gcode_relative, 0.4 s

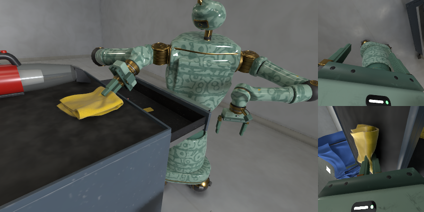R 528 -403 992, 67 -49 -56, -45 33 -83, 9. L 360 149 774, 0 0 -100, 0 -100 0, 110. Camera 1074 -196 1241, -89 -2 -45, -6 100 8

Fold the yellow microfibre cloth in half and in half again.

T1 G91 G1 X-4.9 Y3.7 Z0.1 A0.0 B0.0 C0.0 S4.6
